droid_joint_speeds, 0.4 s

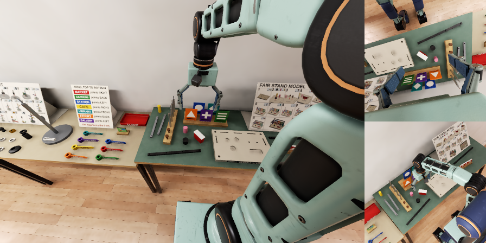R joints -14 2 0 102 0 76 14, 413 98 281, 0 0 -100, 0 100 0, 131. Torso joints 280. Base. Camera 1 140 618, 70 4 -72, 6 -100 0

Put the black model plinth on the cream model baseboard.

[-0.11, 0.16, 0.10, 0.07, -0.01, -0.23, 0.21, 0.48, 0.000, 0.000, 0.000, 0.000]
